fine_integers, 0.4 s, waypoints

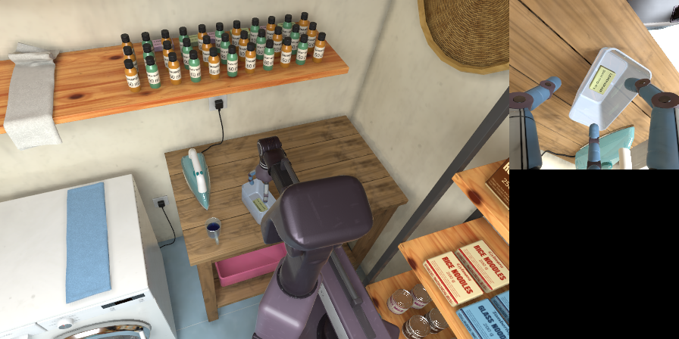R 494 443 129, 0 0 -100, -84 54 0, 103, tips 0 -62 147, 51 29 147, -50 29 147. Camera -288 156 1250, 59 25 -77, 44 -90 4
49435,44343,12873,-14975,27570,-30,10318,0,-6245,14689,5054,2899,14673,-5036,2890,14689

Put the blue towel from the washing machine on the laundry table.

48946,44512,13404,-14674,27734,-33,10020,0,-5795,14688,4788,2747,14675,-4791,2735,14692
